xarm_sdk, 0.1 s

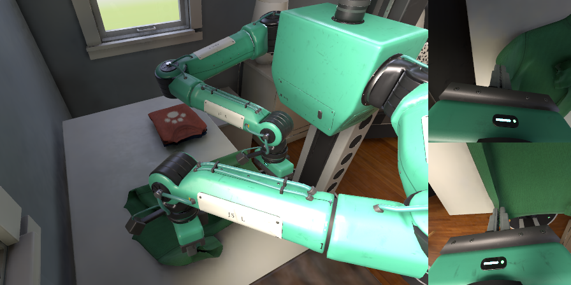R 345 132 41, 0 16 -99, -3 -99 -16, 4. L 633 193 87, 1 17 -98, -15 -97 -17, 2. Base. Camera 711 434 628, -37 -64 -67, -87 50 0
right.set_servo_cartesian([344.5, 131.7, 40.9, -170.6, 0.4, -1.8])
right.set_gripper_position(30)
left.set_servo_cartesian([633.5, 193.0, 87.4, -170.1, 0.8, -8.4])
left.set_gripper_position(16)
base.move(0.0, 0.0, 0.0)

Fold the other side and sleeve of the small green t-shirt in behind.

right.set_servo_cartesian([344.7, 126.0, 45.9, -168.3, 0.3, -1.8])
right.set_gripper_position(21)
left.set_servo_cartesian([633.0, 175.5, 100.9, -167.4, 0.8, -6.9])
left.set_gripper_position(30)
